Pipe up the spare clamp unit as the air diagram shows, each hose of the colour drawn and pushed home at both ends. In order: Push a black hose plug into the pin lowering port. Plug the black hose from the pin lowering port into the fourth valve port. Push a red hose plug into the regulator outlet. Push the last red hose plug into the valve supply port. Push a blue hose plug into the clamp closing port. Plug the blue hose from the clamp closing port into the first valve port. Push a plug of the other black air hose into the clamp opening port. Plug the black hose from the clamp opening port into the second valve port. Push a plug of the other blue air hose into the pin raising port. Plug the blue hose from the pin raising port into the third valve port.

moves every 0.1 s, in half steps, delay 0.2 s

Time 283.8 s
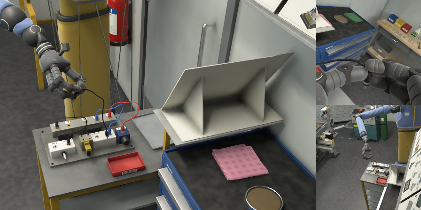C535 R445690528563544436445468423000t500487659i515504658m485512661e302632644

R453522468513510487500
R461518472508506492500
R471518481504504496500
R479514489
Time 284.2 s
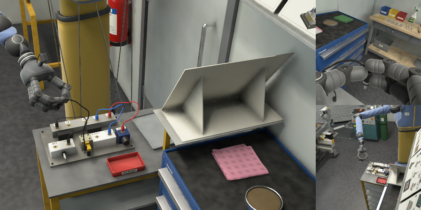C535 R433695518563544436434487426000t500487659i515504658m485512661e300631646

R490506496
hold
hold
R502496504
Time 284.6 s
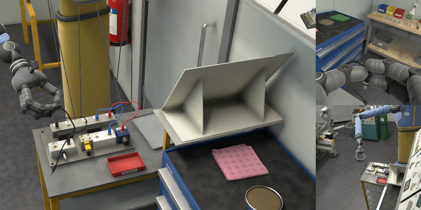C535 R428699515563544436432490427000t500487659i515504658m485512661e299631646

hold
hold
hold
hold
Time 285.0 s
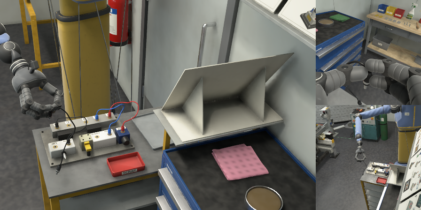C535 R428699515563544436432490427000t500487659i515504658m485512661e299632646

hold
hold
hold
hold
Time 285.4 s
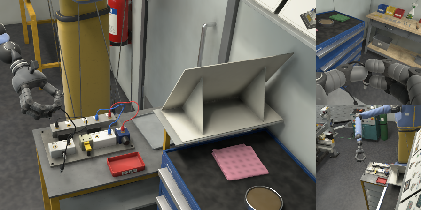C535 R428699515562544436432490427000t500487659i515504658m485512661e299632646

hold
hold
hold
hold
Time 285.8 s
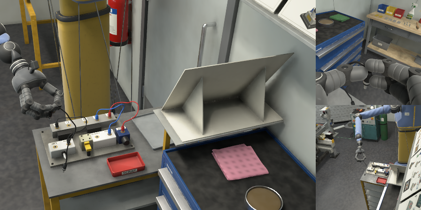C535 R428699515562544436432489427000t500487659i515504658m485512661e299632646

hold
hold
hold
hold
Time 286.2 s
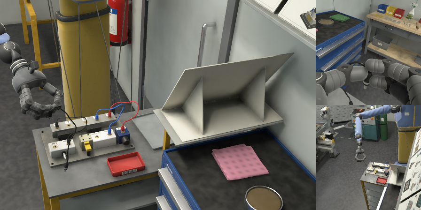C535 R428699515562544436432490427000t500487659i515504659m485512661e299632646

hold
hold
hold
hold
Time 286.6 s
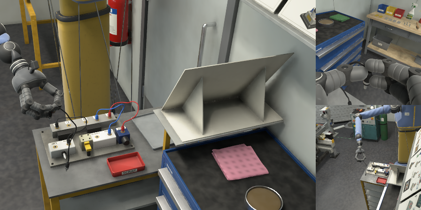C535 R428699515562544436432490427000t500487659i515504659m485512661e299632646

hold
hold
hold
hold
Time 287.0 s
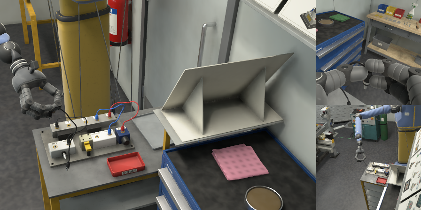C535 R428699515562544436432489427000t500487659i515504658m485512661e299632646

hold
hold
hold
hold
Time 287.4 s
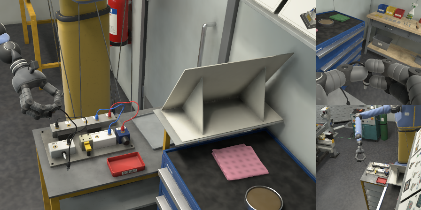C535 R428699515562544436432489427000t500487659i515504658m485512661e299632646

hold
R501520512
R503546522
R509564534
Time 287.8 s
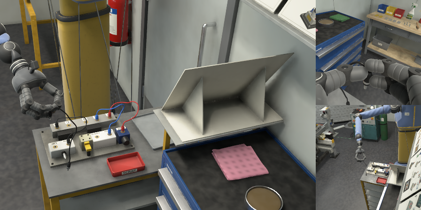C535 R428699515562544436432489427000t500487659i515504658m485512661e299632646

R516568541
R522568549
R526560553498500498500
R533552559494500494500e510524496
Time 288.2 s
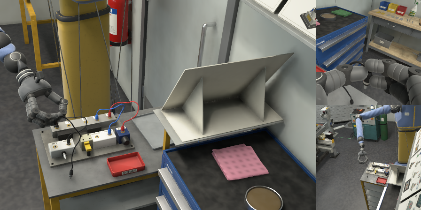C535 R431713522562544436432489427000t500487659i515504658m485512661e300635646

R537546562490502490500
R541538568487502489500
R541536572485500487500
R541534570485500487500
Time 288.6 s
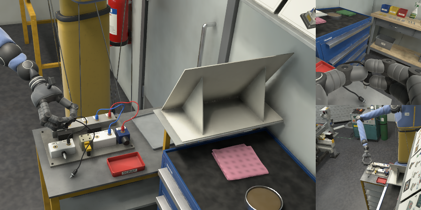C535 R438725533564538433431489428000t500487659i515503658m485512661e301640646

R541538570485500487500
R541544566483502487500
R537550562483502487500
R537554560487502489500e540572496
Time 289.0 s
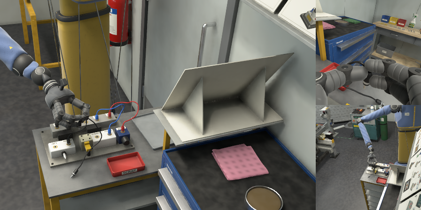C535 R446731546566528431431488429000t500487659i515503658m485512661e304649646

R535554559492500492500
R532554553494500496500
R528554549
R522542537
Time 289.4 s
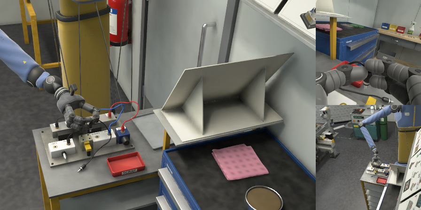C535 R454744559568517428429487430000t500487659i515503658m485512661e311662646

R515528527
R509514516
hold
hold
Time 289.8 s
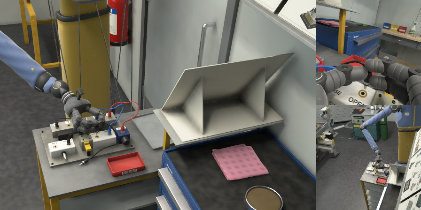C535 R459752566568516428429487431000t500487659i515503658m485512661e315672647

hold
hold
hold
hold
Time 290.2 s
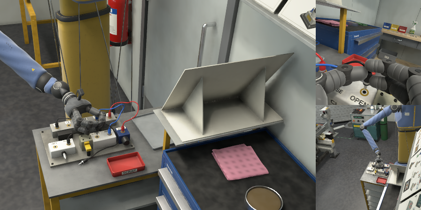C535 R459753566568516428429487431000t500487659i515503658m485512661e316673647

hold
hold
hold
hold
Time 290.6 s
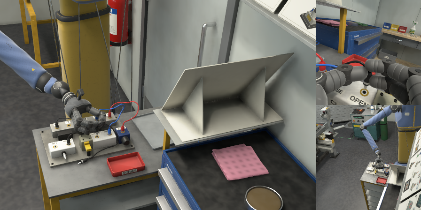C535 R459753566568516428429487431000t500487659i515503658m485512661e316672647

R500488494
R497480484502500500500
R495468474502500502500
R493458466504500504500
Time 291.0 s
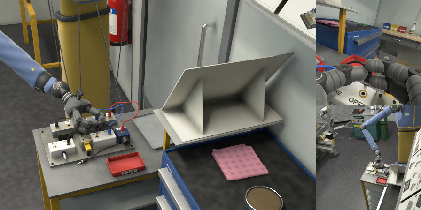C535 R459752565568516428429487431000t500487659i515503658m485512661e316672647

R488446456506500506500e483446487
R486434449506498508500
R481424441508498510500
R475412433511498512500
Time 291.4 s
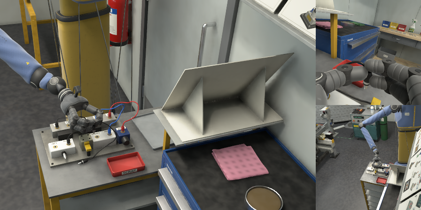C535 R456743556567520428429487430000t500487659i515503658m485512661e313665645

R471402423513498511500
R468398415513498511500
R468402417513498513500
R469408427513498513500
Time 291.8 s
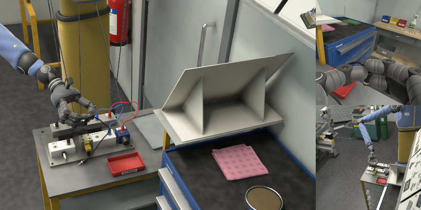C535 R452728543566528430431487429000t500487659i515503658m485512661e307650644

R471418439513498511500e498456492
R474430447510498510500
R478440457506500508500
R482452465504500506500
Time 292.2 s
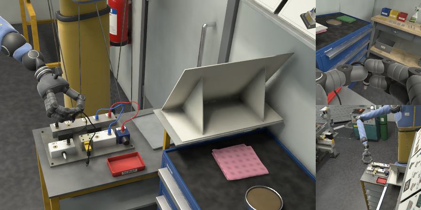C535 R444708525564541434432488427000t500487659i515503658m485512661e304639644

R487466473504500504500
R491474478
R496486492
R500492500
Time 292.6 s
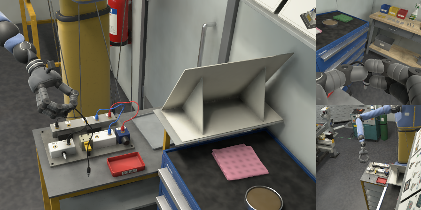C535 R440700518562545436433489427000t500487659i515503658m485512661e304635643

hold
hold
hold
hold
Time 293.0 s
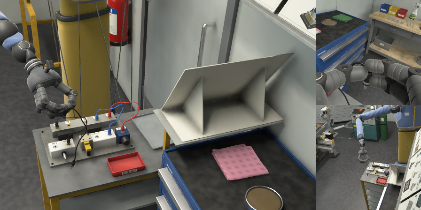C535 R440699517562545436433489427000t500487659i515503658m485512661e305635642

hold
hold
hold
hold
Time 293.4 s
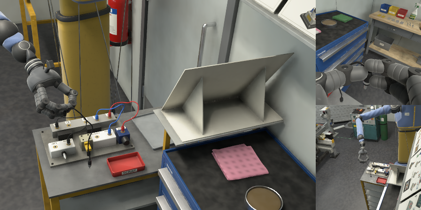C535 R440699517562545436433489427000t500487659i515503658m485512661e305635642

hold
hold
hold
hold
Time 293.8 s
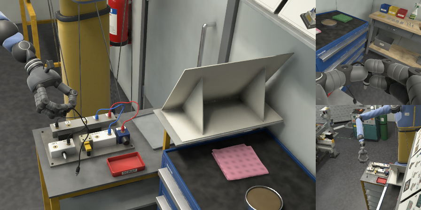C535 R440699517562545436433489427000t500487659i515503658m485512661e305635642

hold
hold
hold
hold
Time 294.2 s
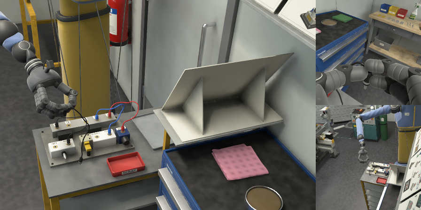C535 R440699517562545436433489427000t500487659i515503658m485512661e305635642

hold
hold
hold
hold
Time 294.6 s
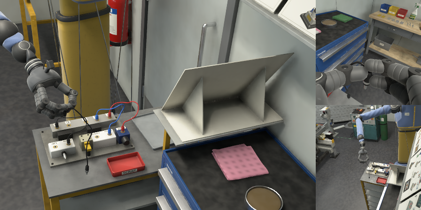C535 R440699517562545436433489427000t500487659i515503658m485512661e305635642

hold
hold
hold
hold
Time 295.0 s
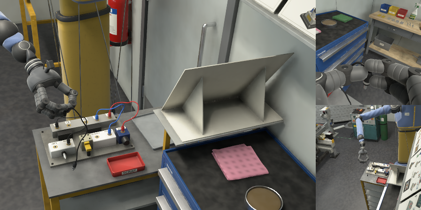C535 R440699517562545436433489427000t500487659i515503658m485512661e305635642

hold
hold
hold
hold
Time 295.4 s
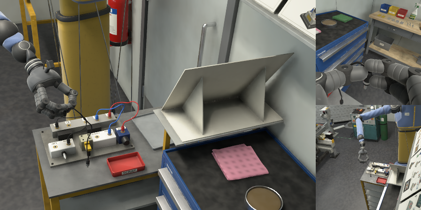C535 R440699517562545436433489427000t500487659i515503658m485512661e305635642

hold
hold
hold
hold
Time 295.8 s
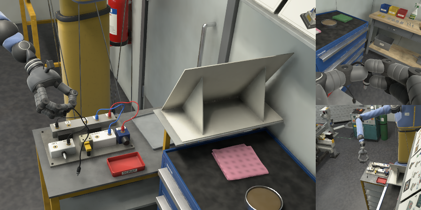C535 R440699517562545436433489427000t500487659i515503658m485512661e305635642

hold
hold
hold
hold
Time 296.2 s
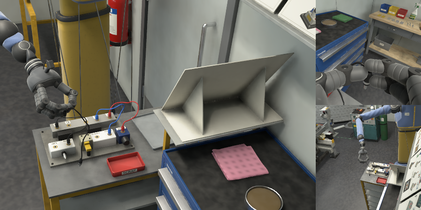C535 R440699517562545436433489427000t500487659i515503658m485512661e305635642

hold
hold
hold
hold
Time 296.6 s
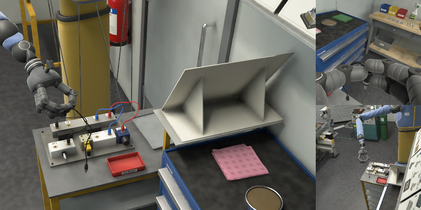C535 R440699517562545436433489427000t500487659i515503658m485512661e305635642

hold
hold
hold
hold
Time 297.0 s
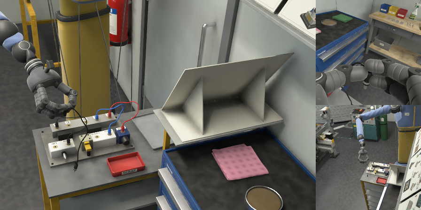C535 R440699517562545436433489427000t500487659i515503658m485512661e305635642

hold
hold
hold
hold
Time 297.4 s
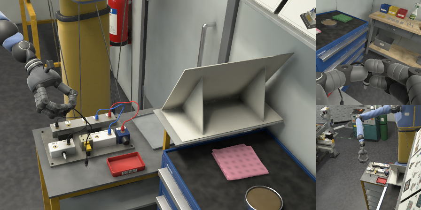C535 R440699517562545436433489427000t500487659i515503658m485512661e305635642

hold
hold
hold
hold
